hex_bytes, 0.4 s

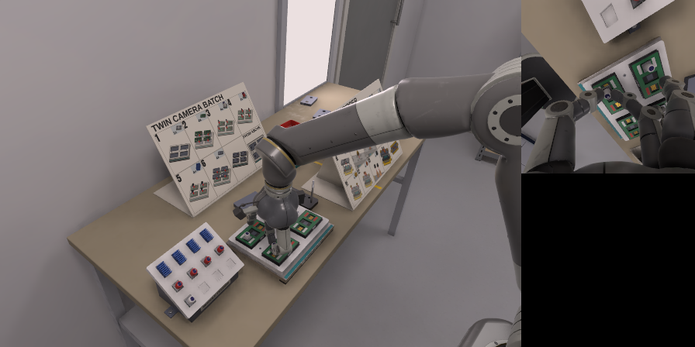R 35 654 611, -2 100 5, -34 -6 94, 9, tips 0 -18 175, 30 95 177, 0 14 177, -30 95 176. Base. Camera 739, 0 59 81, 100 0 0

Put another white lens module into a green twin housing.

7EE80584B80A7F97F7FFF800800800800800800800800800800800800800800800
